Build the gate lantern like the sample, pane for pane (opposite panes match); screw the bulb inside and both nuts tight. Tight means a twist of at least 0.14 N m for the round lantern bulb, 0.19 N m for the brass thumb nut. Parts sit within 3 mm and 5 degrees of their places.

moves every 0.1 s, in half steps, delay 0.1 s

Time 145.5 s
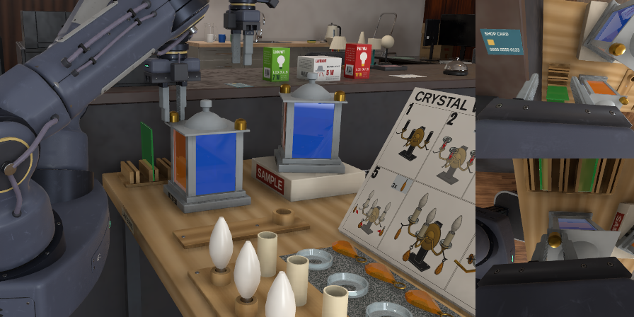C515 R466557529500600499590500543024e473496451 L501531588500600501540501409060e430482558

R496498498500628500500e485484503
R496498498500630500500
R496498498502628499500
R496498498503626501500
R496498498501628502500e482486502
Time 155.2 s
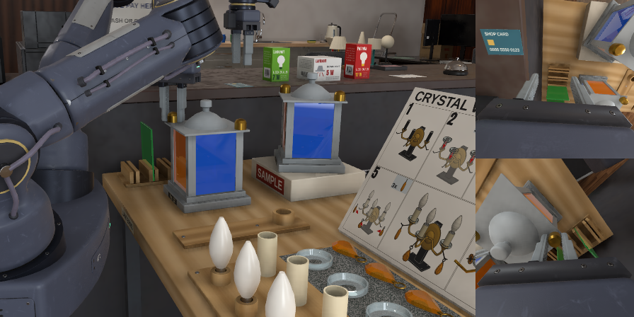C515 R465557530501600500403501525024e479506452 L501531588500600501540501409060e430482558

R496500498502626499500e494488499
R496500498502630499500
R496500498500628500500
R496500498501630502500e490486499
R496500498501626502500
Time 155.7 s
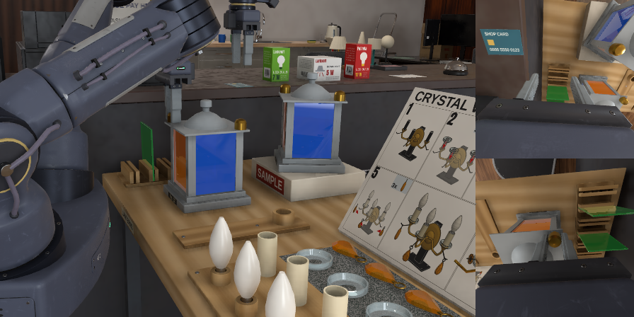C515 R465557530501600500469501595024e477502452 L501531588500600501540501409060e430482558

R496500498501628502500
R496500498500628500500e488484501
R496500498500626500500
R497500499501626502500
R497500499501626502500e487486502
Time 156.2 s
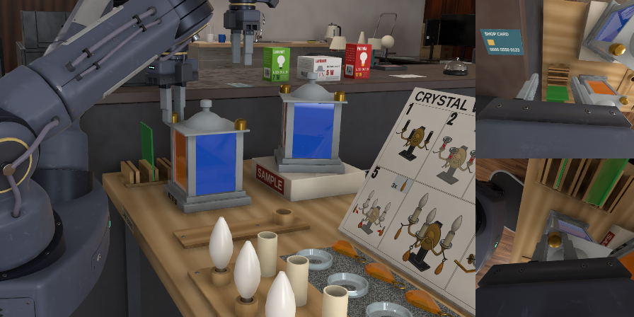C515 R466557529500600499572500569024e474498451 L501530588500600501540501409060e430482558

R497500499500628500500
R497500499500626500500
R497500499502628499500e486484500
R497500499502628499500
R497500499503628501500
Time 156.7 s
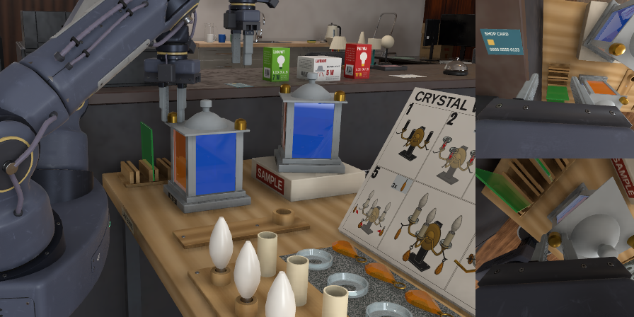C515 R466557529500600499594500466024e470493451 L501530588500600501540501409060e430482558

R497500499503628501500
R497500499502624499500e481486503
R497500499500626500500
R497500499501628502500
R497500499503628501500
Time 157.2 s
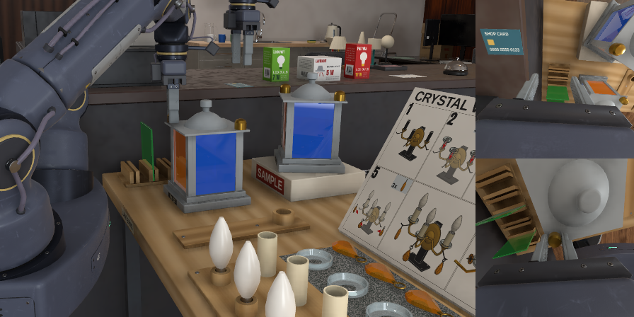C515 R465557529500600500510500401024e465488451 L501531588500600501540501409060e430482558

R497500499502626499500e478488503
R497500499502610499514
R497500499500526500500
R497500499500436500500
R501500497500384500500
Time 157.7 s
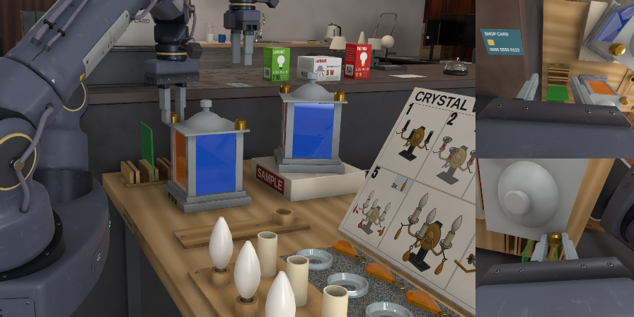C515 R464557529500600501430501428032e460485452 L501530588500600501540501409060e430482558

R499498496502374499500e528516495
R498498497500372500500
R498498497500372500500
R499498498500374500500
R499498498500372500500e523522502
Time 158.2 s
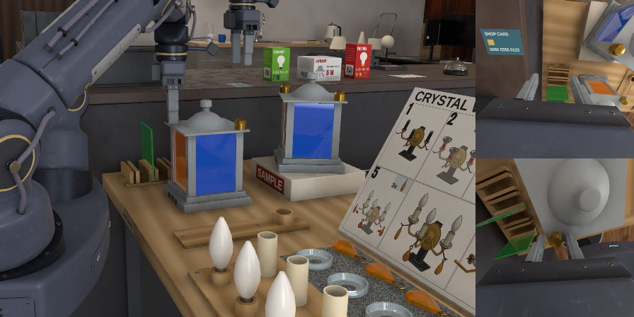C515 R465557529499600501530501405038e466489451 L501530588500600501540501409060e430482558

R501498497499372498500
R499500496499372498500
R498500497500372500500e518524502
R499498498500374500500
R499498498500374500500
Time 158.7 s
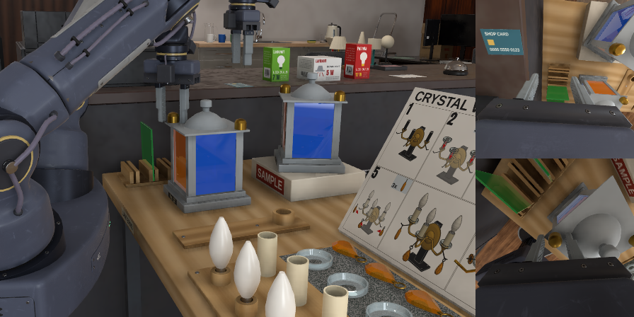C515 R465557529499600500600501497038e472495451 L501531588500600501540501409060e430482558

R498498497500372500500e515522504
R498498497500374500500
R499500498502374499500
R499500498502372499500e513522505
R496498498499372498500
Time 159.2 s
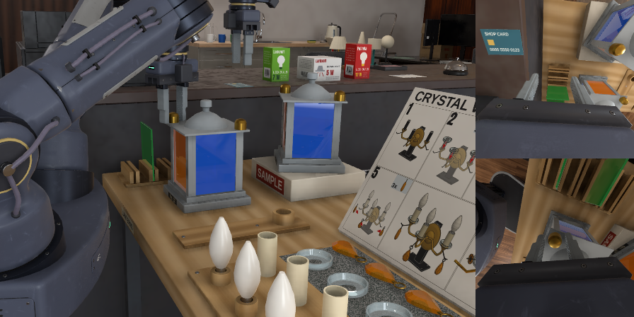C515 R465557530500600499556501583038e475499451 L501530588500600501540501409060e430482558

R496498498499374498500
R497498499500374500500e509520506
R501500497500374500500
R501500497500374500462
R498498497502370499500e508518504
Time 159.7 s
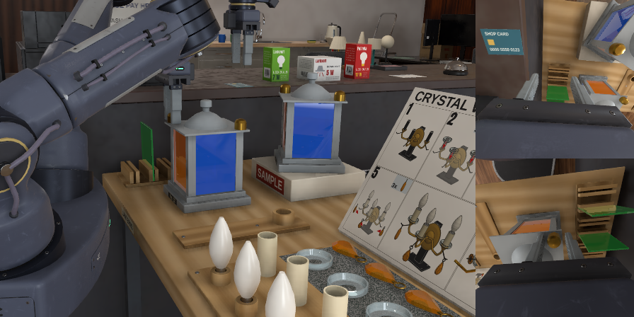C515 R465557530501600500451501587038e478504452 L501530588500600501540501409060e430482558

R498498497500382500500
R498500497500424500500
R497498499500466500500
hold
hold
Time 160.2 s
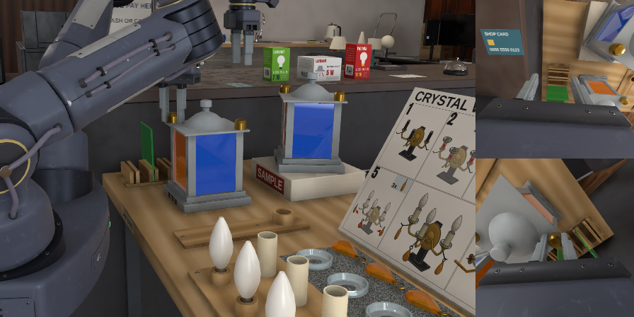C515 R465557529501600500403501524024e479506453 L501530588500600501540501409060e430482558

hold
hold
R497498499502548499500
R497498499502596499500e496492501
R497498499502618499500
R497498499502618499500
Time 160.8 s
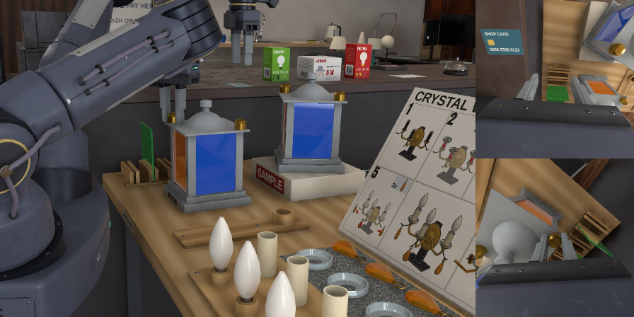C515 R465557529501600500416501554024e479505452 L501530588500600501540501409060e430482558

R497498499502622499500e492486498
R497498499502622499500
R497498499501622502500
R497498499503618501500
R499500498502618499500e492486498
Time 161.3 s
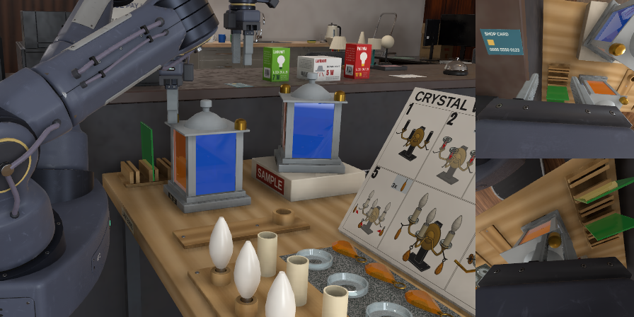C515 R465557530501600499505501600024e477501452 L501531588500600501540501409060e430482558

R499500498502618499500
R499500498500618500500
R498500497502620499500
R498500497502620499500e487486499
R498500497500618500500
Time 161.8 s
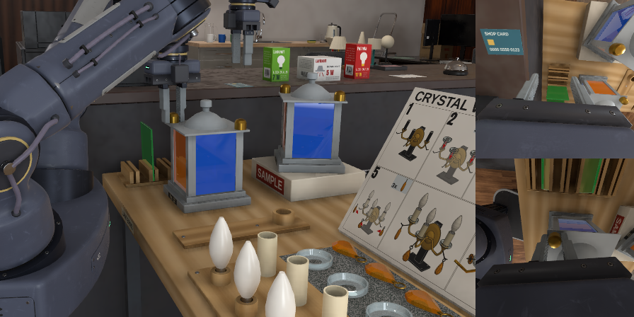C515 R466557529500600499589500545024e474496451 L501531588500600501540501409060e430482558

R498500497500618500500
R496500498500620500500e486484500
R496500498502620499500
R496500498502620499500
R496500498501620502500
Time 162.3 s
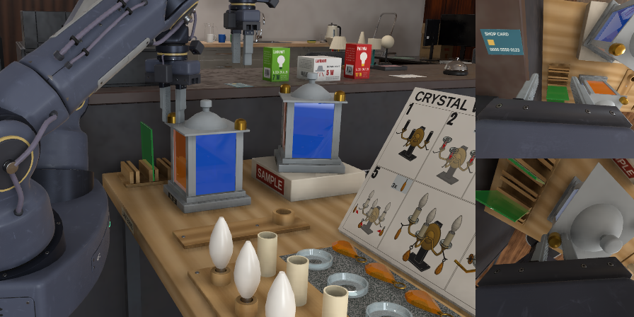C515 R466557529500600500584500446024e470492451 L501530588500600501540501409060e430482558

R496500498501616502500e485490503
R496500498500594500500
R496500498500574500500
R496500498502560499500
R496500498502558499500
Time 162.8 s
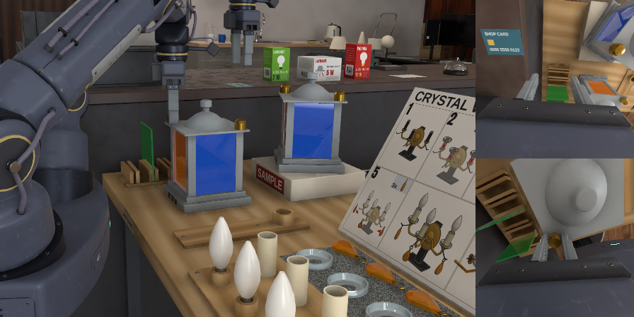C515 R465557529500600500510501400024e466489451 L501530588500600501540501409060e430482558

R496500498501558502500
R496500498501558502500
R496500498500558500500e494498502
R496500498500558500500
R496500498502558499500
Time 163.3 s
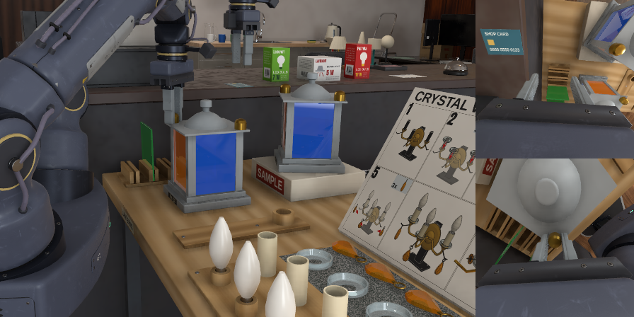C515 R465558529500600501459501409024e463487451 L501530588500600501540501409060e430482558

R496500498502558499500
R496500498500558500500
R496500498500560500500
R496500498500558500500
R497500499503554501500
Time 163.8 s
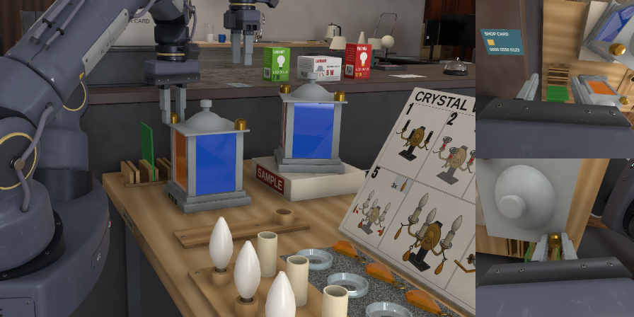C515 R465558529501600501416501446024e459484452 L501530588500600501540501409060e430482558

R499498498500484500500
hold
hold
hold
hold
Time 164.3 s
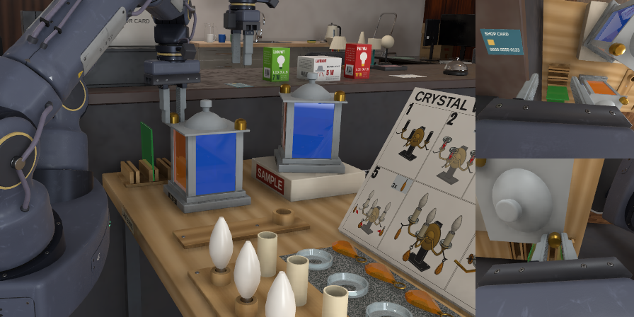C515 R465558529501600501417501444024e459484452 L501530588500600501540501409060e430482558

R498498497500544500500
R499498498500582500500
R499498498500568500500
R499498498502530499500
hold
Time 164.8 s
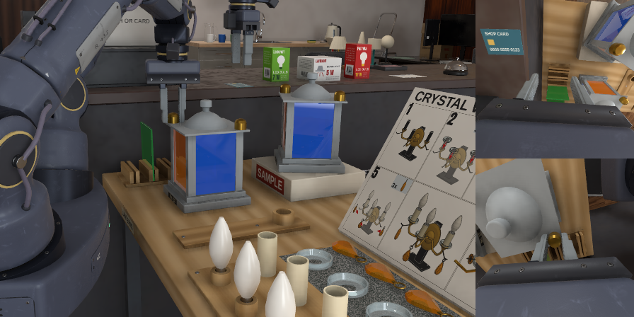C515 R465558529501600500402501479024e456483453 L501531588500600501540501409060e430482558

hold
R498498497500514500500
R499498496500526500500
R498498497500524500500
hold
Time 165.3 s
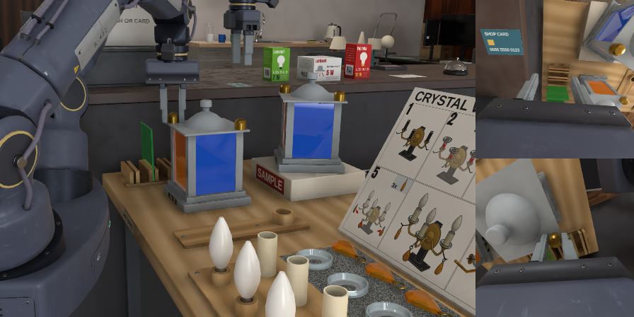C515 R465558529501600501400501491025e456483452 L501531588500600501540501409060e430482558

hold
hold
R499498498500500500514
hold
hold
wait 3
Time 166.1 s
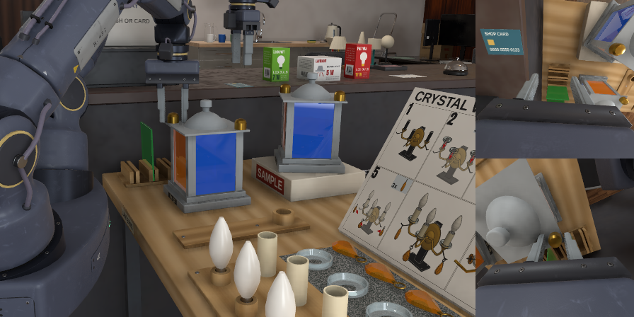C515 R465557529501600501400501493038e455483453 L501531588500600501540501409060e430482558

R498500497500476500500
R498500497500434500500
R498500497500400500500
R498498497500388500500
R498498497500386500500
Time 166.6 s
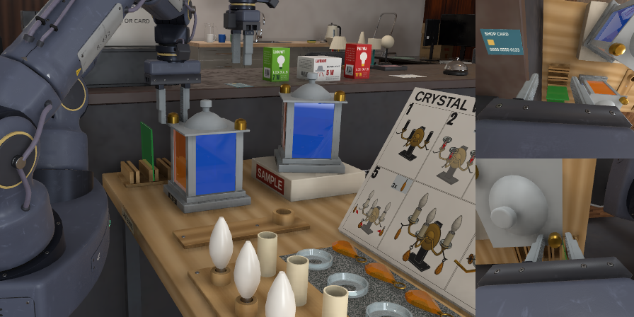C515 R465558529500600501415501447038e457483452 L501531588500600501540501409060e430482558

R499498498500386500500e528518498
R499498498500410500500
R499498498500452500500
hold
hold
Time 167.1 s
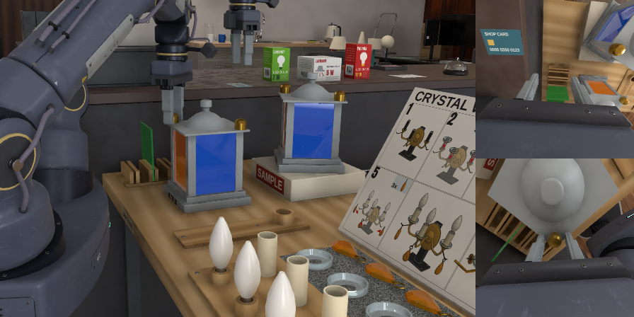C515 R465557529500600501471501404038e462486451 L501531588500600501540501409060e430482558

R498498497500502500462
hold
hold
R499500498
hold
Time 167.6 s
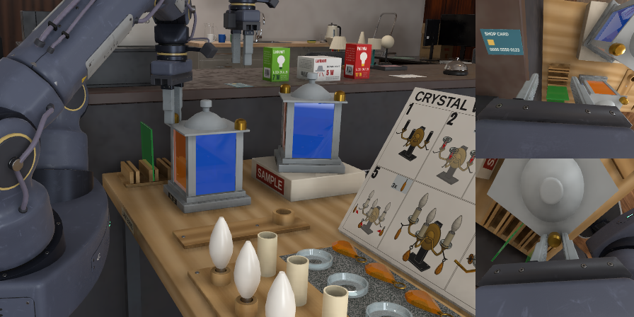C515 R465557529500600501470501405024e462486451 L501531588500600501540501409060e430482558

hold
R498500497500518500500
R498500497500550500500
R498500497500574500500
R498500497501584497500
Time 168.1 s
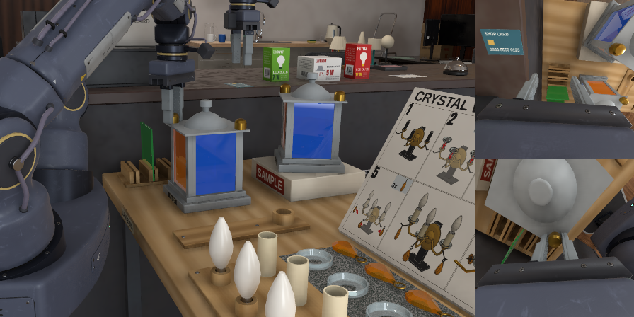C515 R465557529500600501450501413025e461486452 L501531588500600501540501409060e430482558

R499498496499586498500
R498498497500586500500e486496504
R498498497502570499500
R498498497502536499500
hold
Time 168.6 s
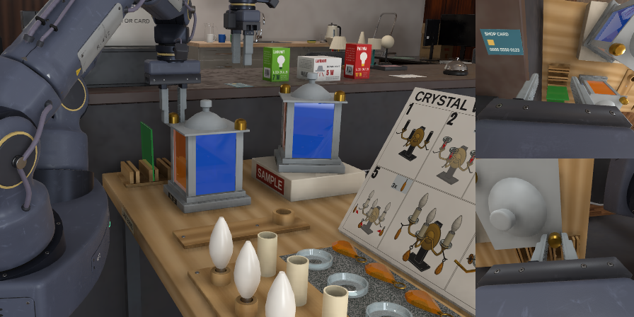C515 R465558529501600500407501463024e457483452 L501531588500600501540501409060e430482558

hold
R499498498500516500500
R499498498500528500500
R499498498500524500500
hold
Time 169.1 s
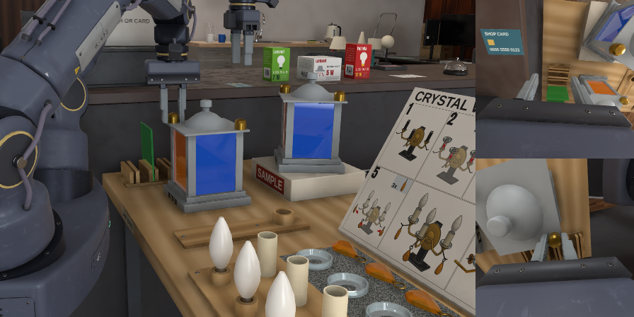C515 R465558529501600500403501475024e456483453 L501530588500600501540501409060e430482558

hold
R498498497500502500514
hold
hold
hold
R498494497
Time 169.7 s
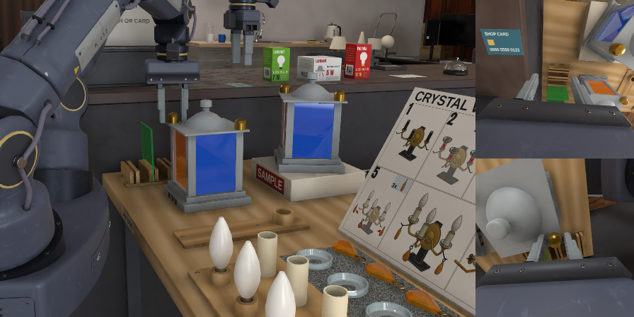C515 R464558529501600500403501477038e456483453 L501530588500600501540501409060e430482558

R498472494502496499500
R496446491502486499540
R493430478500462500540
R487428466500436500540
R487442458500422500540e515476458
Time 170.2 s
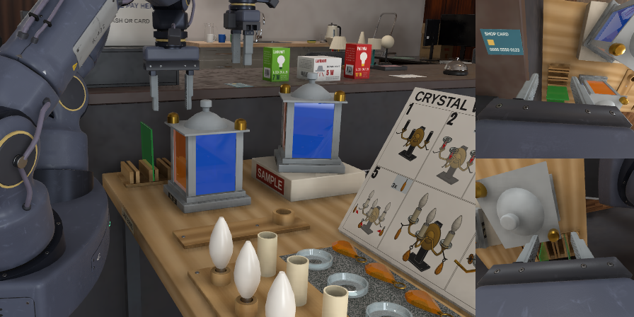C515 R464549527501600501406501465066e455480450 L501531588500600501540501409060e430482558

R484456455500418500529
R484468455498418501500
R484472455498418501500
R485476457500422500500
R485476460500426500500
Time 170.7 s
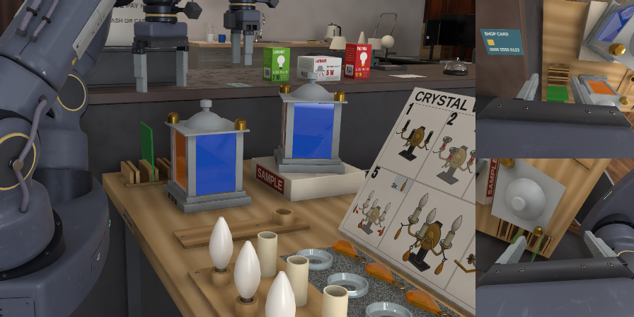C515 R461538516500600501451501413110e458474438 L501531588500600501540501409060e430482558

R489482469500444500500
R493488478498460501500e513500487
R495494489500480500500e511504495
hold
R498498497
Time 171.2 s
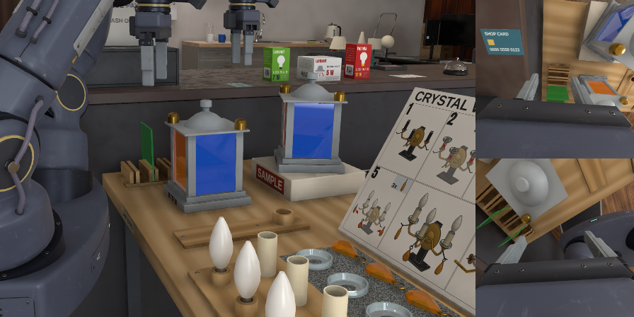C515 R459534510500600501494501400110e461472432 L501531588500600501540501409060e430482558

hold
hold
hold
hold
hold
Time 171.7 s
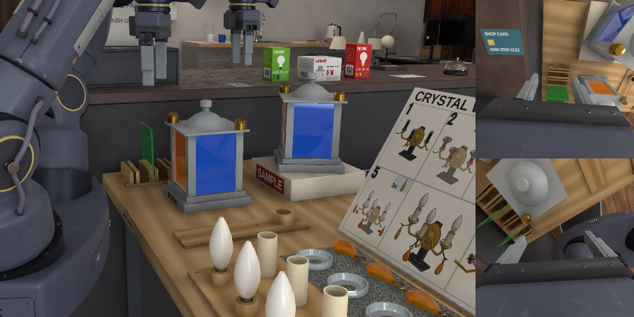C515 R459534510500600501494501400110e461472431 L501530588500600501540501409060e430482558

hold
hold
hold
hold
hold
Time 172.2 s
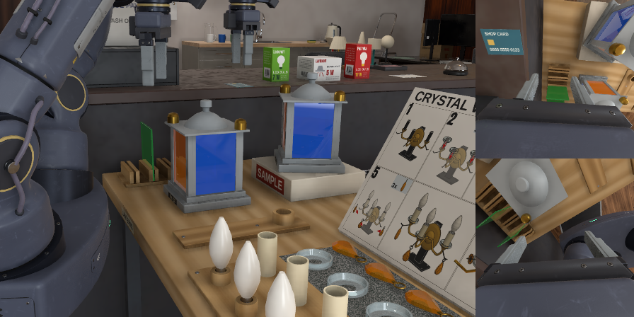C515 R459534510500600501494501400110e461472431 L501530588500600501540501409060e430482558

done
